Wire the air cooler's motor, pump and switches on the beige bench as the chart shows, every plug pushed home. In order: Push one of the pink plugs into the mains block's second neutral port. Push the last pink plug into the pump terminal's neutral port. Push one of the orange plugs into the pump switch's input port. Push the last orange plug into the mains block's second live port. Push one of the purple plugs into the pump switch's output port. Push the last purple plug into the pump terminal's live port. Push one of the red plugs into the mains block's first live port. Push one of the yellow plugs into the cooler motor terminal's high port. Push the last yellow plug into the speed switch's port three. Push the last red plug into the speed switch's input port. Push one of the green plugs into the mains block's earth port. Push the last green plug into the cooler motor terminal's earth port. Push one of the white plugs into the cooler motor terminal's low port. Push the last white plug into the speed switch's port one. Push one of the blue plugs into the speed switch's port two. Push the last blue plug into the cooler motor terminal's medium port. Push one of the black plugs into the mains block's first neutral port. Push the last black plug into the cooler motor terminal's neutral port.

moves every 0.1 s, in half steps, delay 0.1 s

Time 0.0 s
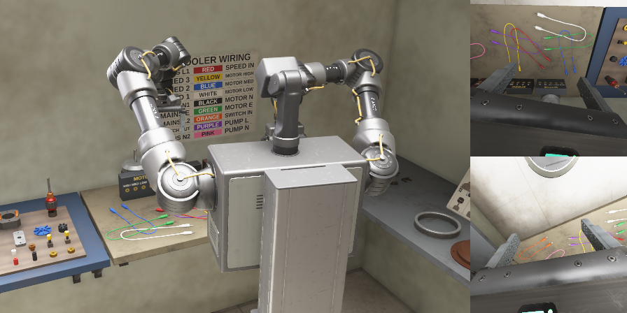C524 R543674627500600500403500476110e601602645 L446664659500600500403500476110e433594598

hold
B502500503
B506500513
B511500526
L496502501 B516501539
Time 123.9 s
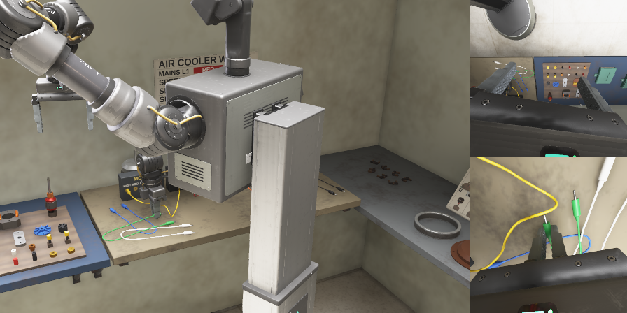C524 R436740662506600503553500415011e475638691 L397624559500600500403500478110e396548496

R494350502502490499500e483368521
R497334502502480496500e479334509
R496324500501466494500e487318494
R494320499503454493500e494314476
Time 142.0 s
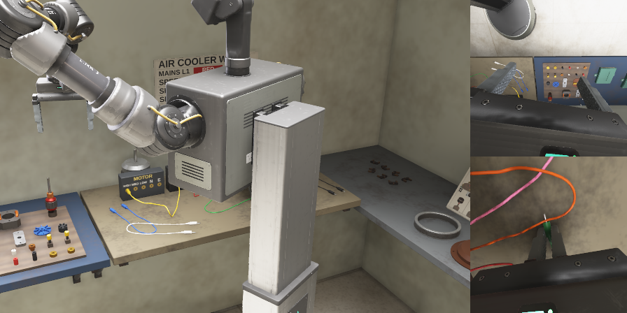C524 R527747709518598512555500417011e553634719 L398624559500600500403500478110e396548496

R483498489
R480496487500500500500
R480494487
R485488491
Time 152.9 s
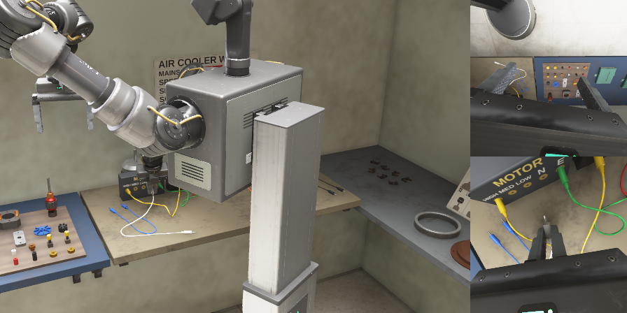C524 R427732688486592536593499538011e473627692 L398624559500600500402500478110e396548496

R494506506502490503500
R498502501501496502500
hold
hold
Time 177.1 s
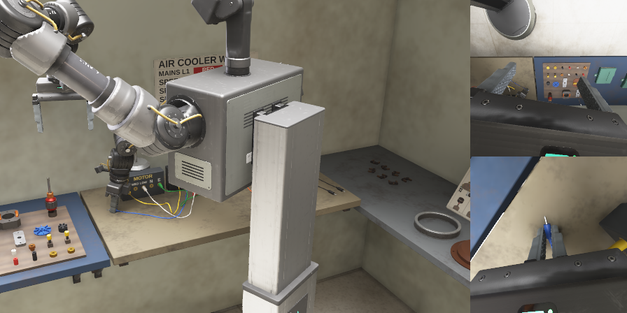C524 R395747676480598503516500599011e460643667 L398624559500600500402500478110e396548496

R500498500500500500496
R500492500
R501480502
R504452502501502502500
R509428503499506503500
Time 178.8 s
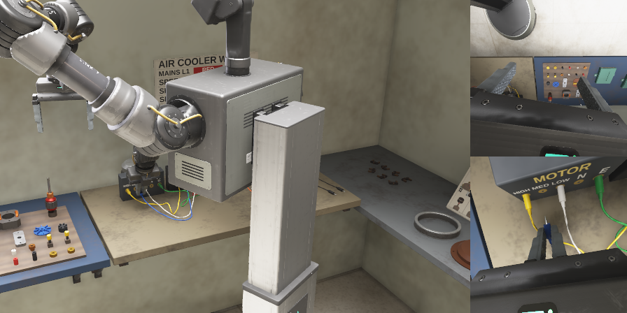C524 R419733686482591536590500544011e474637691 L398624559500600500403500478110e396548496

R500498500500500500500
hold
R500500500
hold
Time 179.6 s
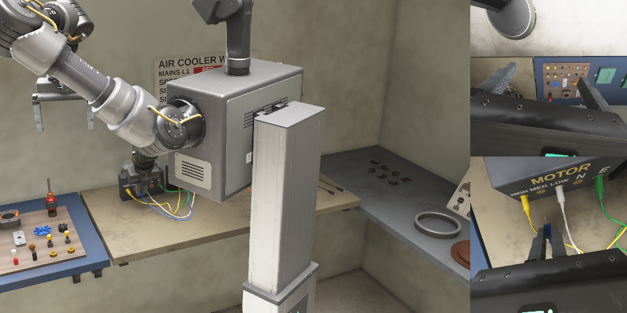C524 R418734687485594531590500544011e475637691 L398624559500600500403500478110e396548496

R487514528480500491500
R487512528481500493500
R489506526487500494500
R489502524
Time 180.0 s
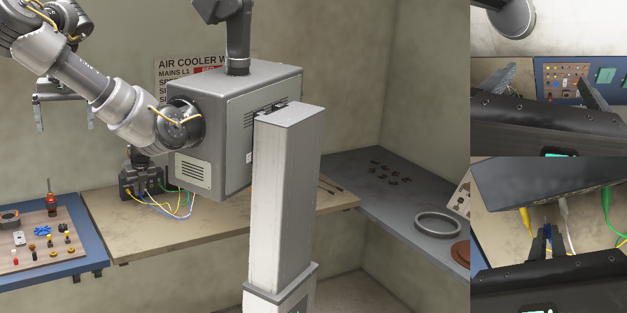C524 R416737693491598519590500544011e474637690 L398624559500600500403500478110e396548496

R491500520
R494500516500500500500
R493500514
R492500517
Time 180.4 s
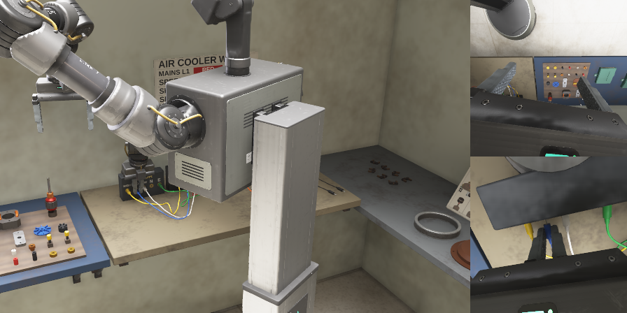C524 R414737697491598519590500544011e472637688 L398624559500600500403500478110e396548496

R492500517
R491500520
R490500521
R487500525
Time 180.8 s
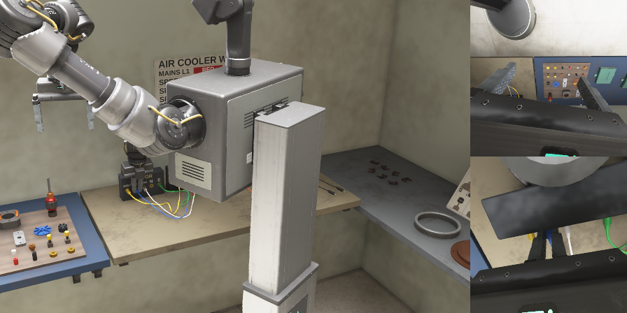C524 R413737699492598518590500545011e471638686 L398624558500600500403500478110e396548496

R487500525
hold
R493500514
R498500504
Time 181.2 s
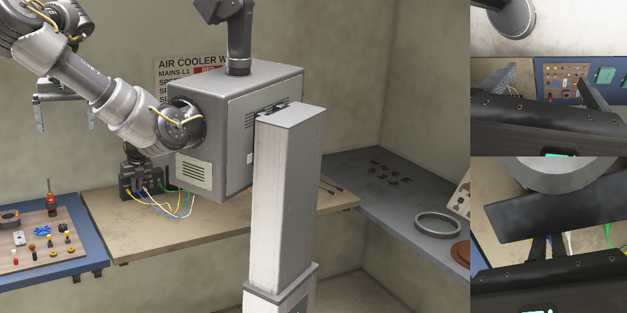C524 R412737699492598517589499545011e470638686 L398624558500600500403500478110e396548496

R501500497
hold
hold
hold
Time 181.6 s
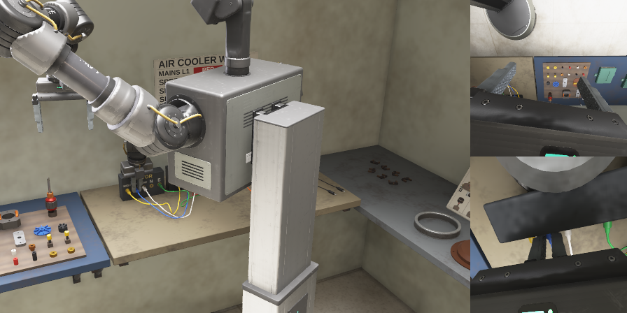C524 R412737699491598519590500544011e471638687 L398624559500600500402500478110e396548496

hold
R501500497500500500515
R501500497500500500510
hold
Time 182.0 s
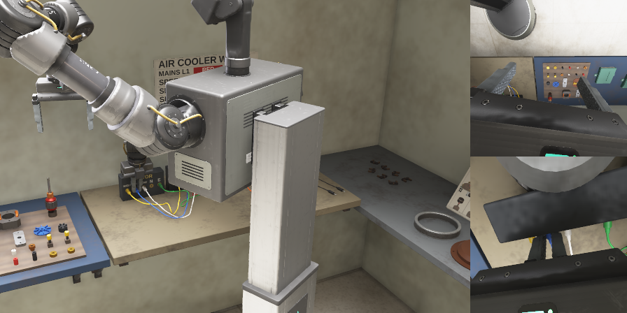C524 R412737699491598519590500544021e471638687 L398624559500600500403500478110e396548496

hold
R500498500
R502488499
R503476498
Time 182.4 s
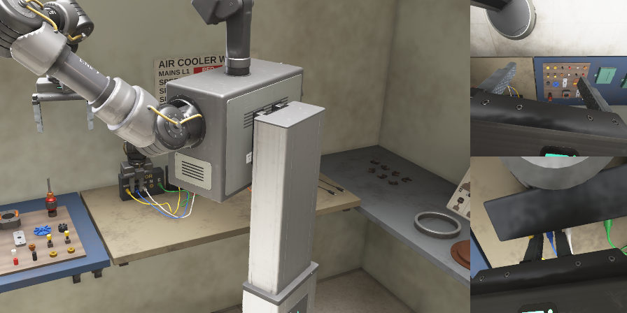C524 R413736699491598519590500544021e472637687 L398624559500600500403500478110e396548496

R511464491
R522462483500500500505e518468531
R548474483498506501500
R578490492497518499500
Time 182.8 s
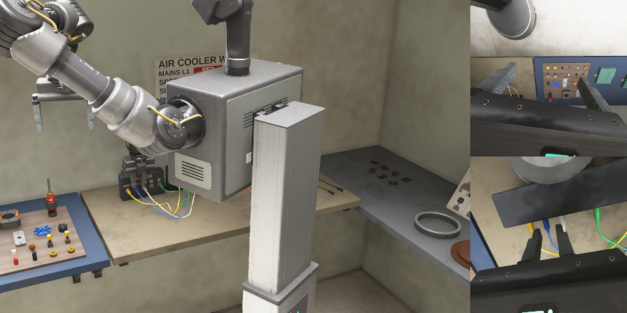C524 R418729696491598519590500543026e476632694 L397624559500600500403500478110e396548496

R609500506497534499500
R631504515497550499500
R642504520496560498500
R643504522496566498500e592502550
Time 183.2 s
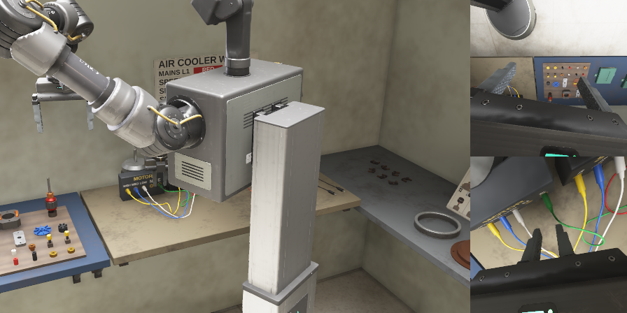C524 R442729699497598519599501513026e494633707 L398624559500600500402500478110e396548496

R646502522497570499500e593486547
R647502521496570500500e602486543
R650502522494570499500e616492539
R650502522494570499500e625498531
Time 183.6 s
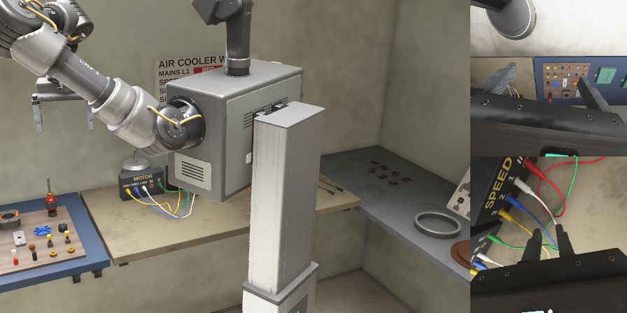C524 R472730704505599516593501464026e515631717 L397624559500600500403500478110e396548496

R649502520496570500500e630492523
R649502520497570502500
R645500521497568502500
R645498521497568499500
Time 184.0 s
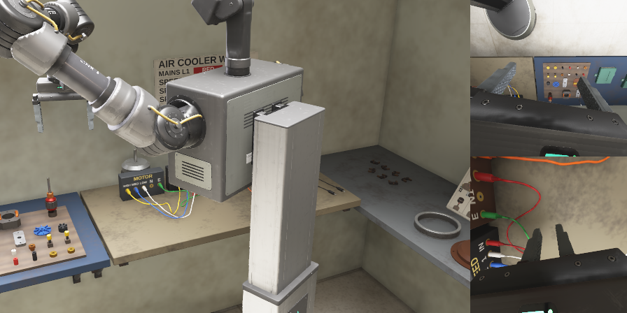C524 R503730709510599509564501424026e543629721 L398624559500600500402500478110e396548496

R646496522498568501500
R646496522497568502500
R643498522498568504500
R641498523499568503500
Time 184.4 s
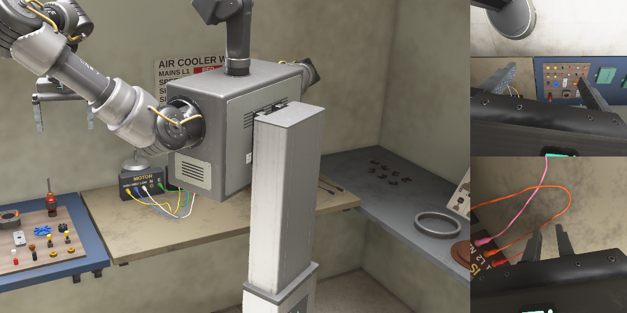C524 R533729714512599502519500402026e573623716 L398624559500600500403500478110e396548496

R641500523499566503500
R644500523499568503500
R643500522502568503500
R642498520502566503500
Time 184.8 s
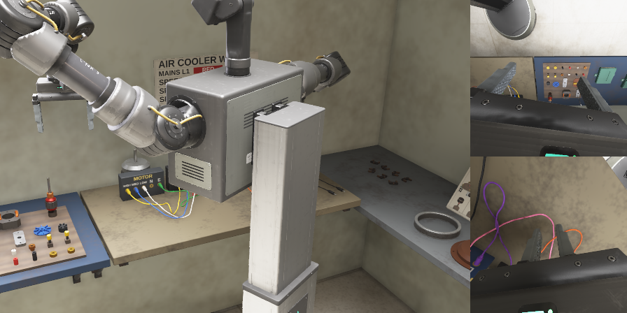C524 R562729719509600497471500404026e594615705 L398624559500600500403500478110e396548496

R643500519501566502500
R639502520501566502500
R631500518502562503500e538480466
R612498515502552503500
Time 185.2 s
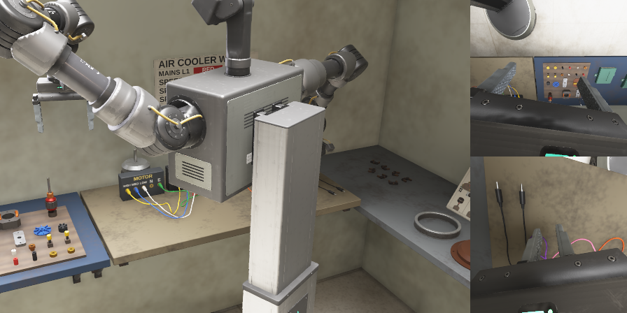C524 R591730724506600494431500428026e604608697 L398624559500600500403500478110e396548496

R573498510501534502500
R539500505502518499500
hold
R503500501
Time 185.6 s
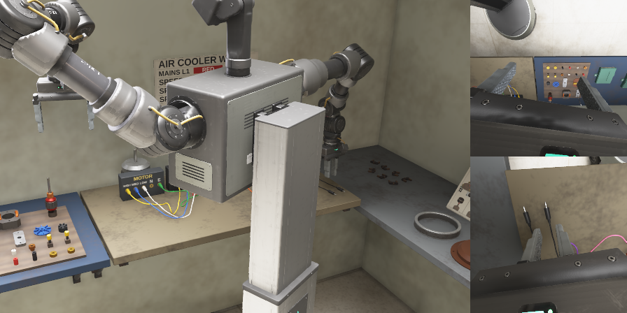C524 R602730725504600494419500441026e606607695 L398624559500600500403500478110e396548496

R500498500500500500500
hold
hold
R501514494
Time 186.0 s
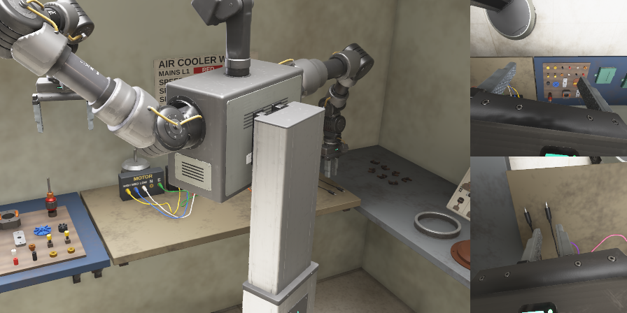C524 R602729725504600494419500441026e606607695 L398624559500600500402500478110e396548496

R503532491500502500500
R507550488500504500500
R507562488500504500500
R505564492
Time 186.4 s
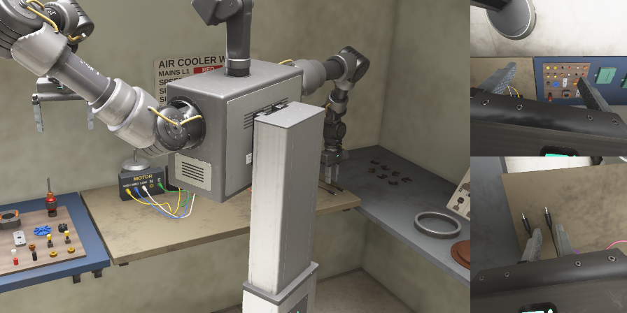C524 R603739723504600494418500443026e602612700 L398624559500600500402500478110e396548496

R501558497
R499538498
R499518498500500500481
R500504500
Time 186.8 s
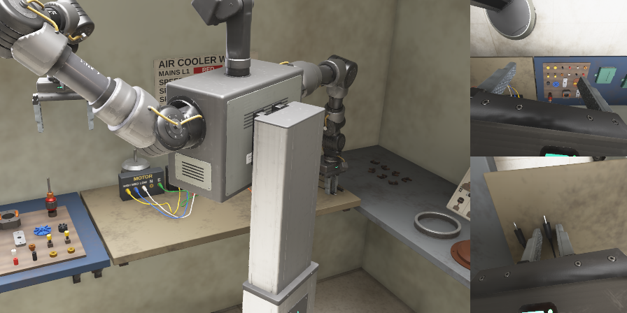C524 R603747723504600494418499443026e596618704 L398624559500600500403500478110e396548496

R500502500
hold
hold
hold
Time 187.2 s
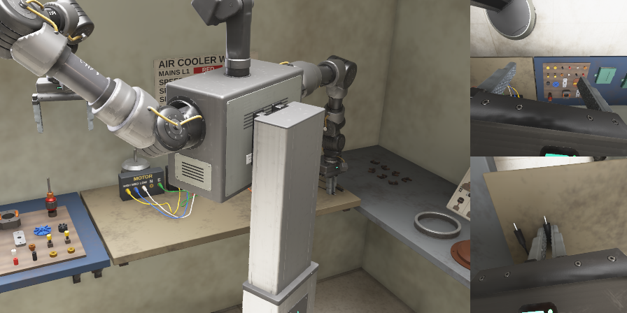C524 R603747723504600494418500443011e596619704 L398624559500600500403500478110e396548496

hold
R500494500
R500480500
R494450499500498500500e527458480 Le500498500
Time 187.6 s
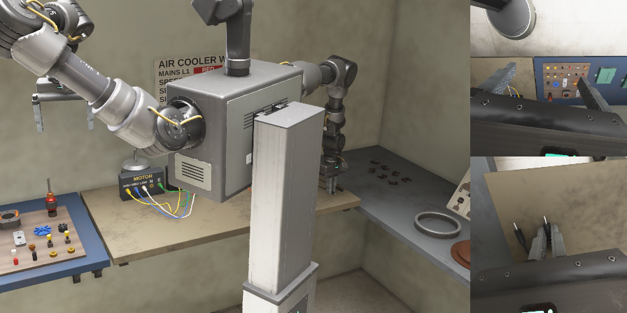C524 R603746723504600494418500443011e597617703 L398624559500600500402500478110e396548496

R484428498500492500500e538444471
R458424498498474497500
R425438501495452496500
R401462502493428493500
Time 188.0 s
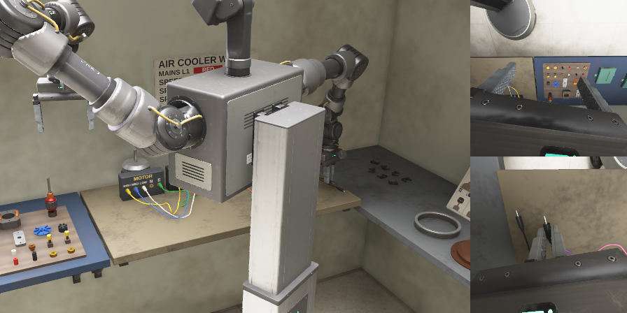C524 R595732722506600494430500429011e603608699 L398624559500600500403500478110e396548496

R391484504493412490500
R383496507493404490500
R383498507495404489500
R385498506500404488500
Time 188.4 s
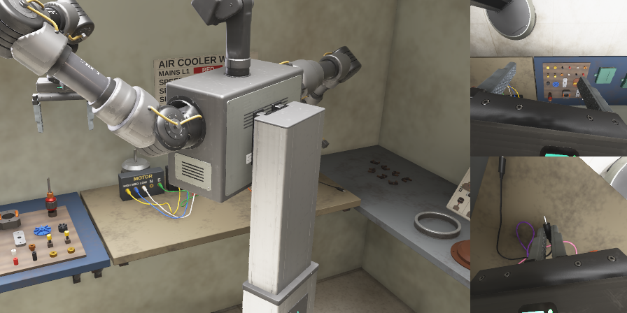C524 R572729723516599498488500401011e595614705 L398624559500600500403500478110e396548496

R386498505502404489500
R385498506502402489500
R386500507505404490500e426538536
R385502506508404490500
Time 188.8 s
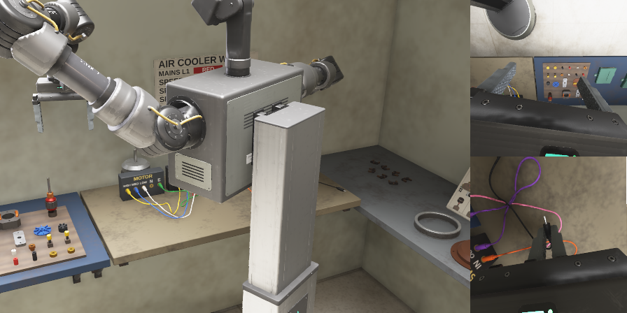C524 R548729724520597513555500416011e581623712 L398624559500600500403500478110e396548496

R382502502509402492500
R383502500510402493500
R386500500511404495500
R383504500511404498500
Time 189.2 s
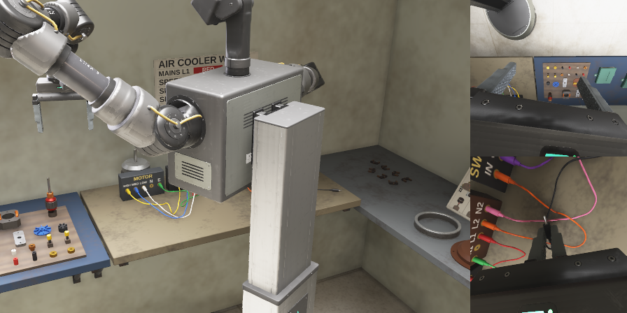C524 R524729724509594531596500472011e567630716 L398624559500600500402500478110e396548496

R384510501512404500500
R398516501510414501500e481512503
R415518501508428502500e489508502
R442514502505452504500
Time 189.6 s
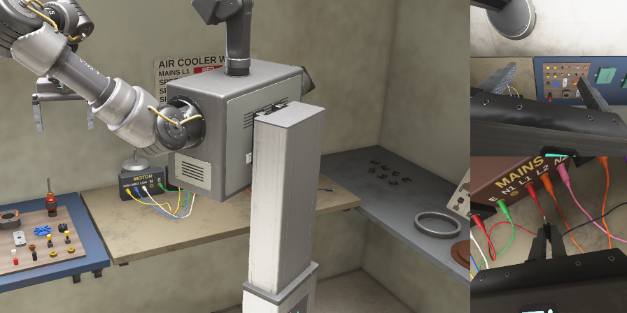C524 R502732724488592537594499533011e561633717 L398624559500600500403500478110e396548496

R471508502502474503500
R489504502
R498500501499496503500
hold
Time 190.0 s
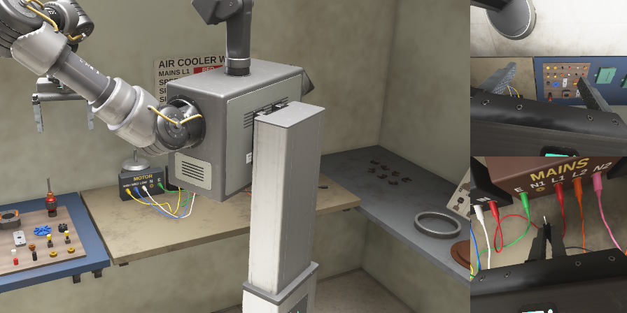C524 R498733724482591537589500545011e561634717 L398624559500600500403500478110e396548496

hold
hold
hold
R498504504492502495500
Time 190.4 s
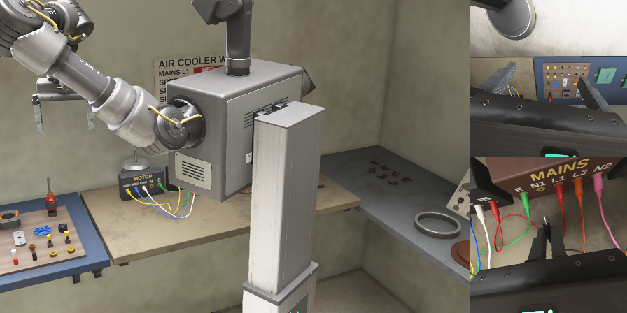C524 R498733724481591536589500545011e562634717 L398624559500600500403500478110e396548496

R495510510482500490500
R489514519471500485500
R486518523465500482500
R485514529467502483500
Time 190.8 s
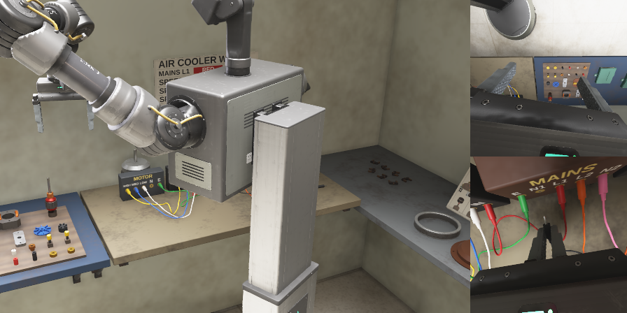C524 R496736728490598519589500545011e554634718 L398624559500600500403500478110e396548496

R487510528475502487500
R491506523484500494500
R491502520493500497500
R492500517499500498500
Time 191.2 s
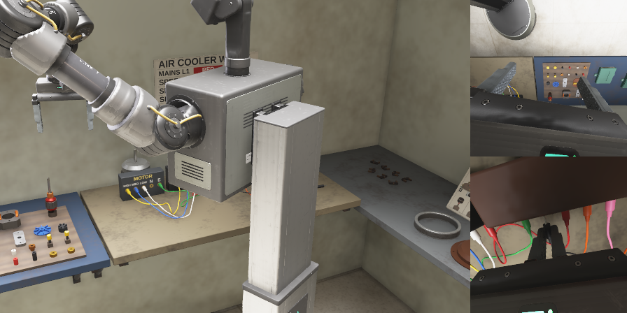C524 R493738733497600506590500544011e546635719 L398624559500600500402500478110e396548496

R492500517
R492500517
R489500517
R490500518
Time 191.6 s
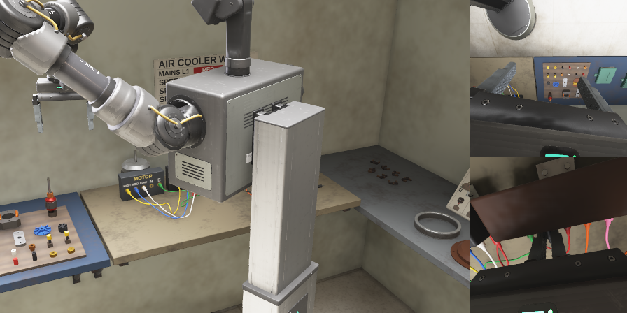C524 R492738736497600506590500544011e543635719 L398624559500600500402500478110e396548496

R490500521
R489500524
R489500526
R490500521
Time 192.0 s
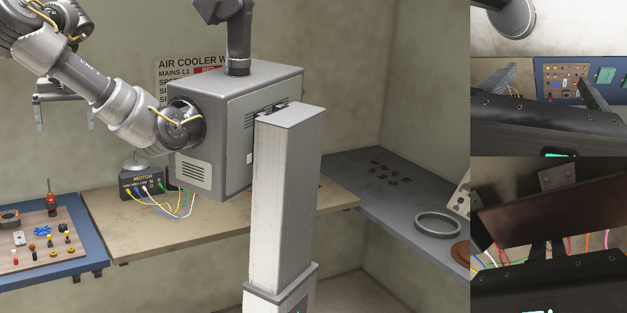C524 R491738738498600505589500545011e541635719 L398624558500600500402500478110e396548496

R492500517
R497500507
R502500499
R502500496
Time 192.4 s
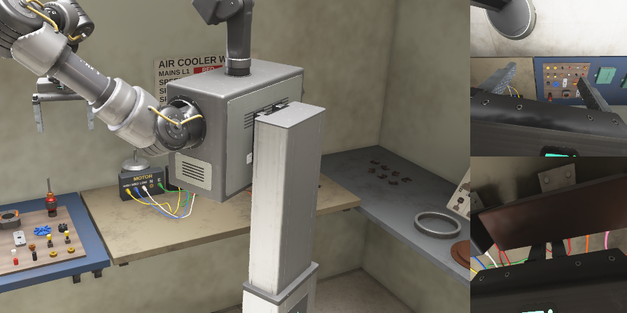C524 R491738738497600506590500544011e542635719 L398624559500600500403500478110e396548496

hold
hold
R501500497500500500514
R501500497500500500510
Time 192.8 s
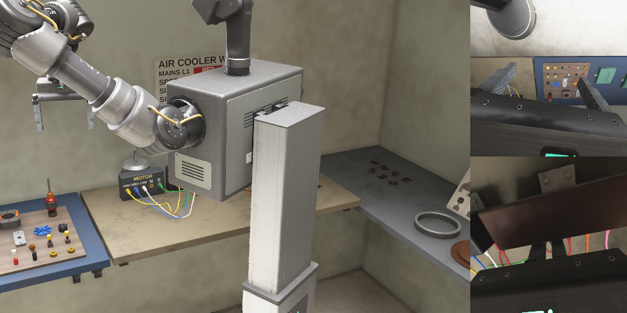C524 R491738738497600507590500544011e543635719 L398624559500600500403500478110e396548496

hold
hold
R502498499
R502488499
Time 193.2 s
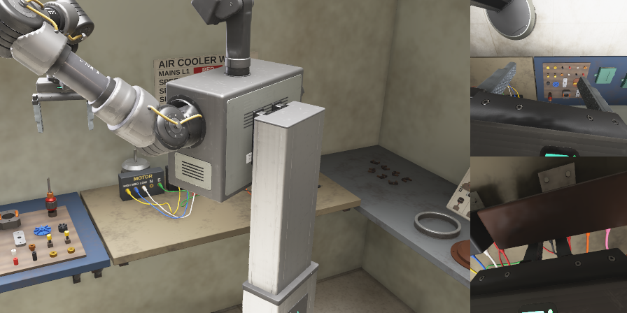C524 R491738737497600507590500544021e543635719 L398624559500600500403500478110e396548496

R502476496
R508464487
R520458480500500500505
R546470480500508500500
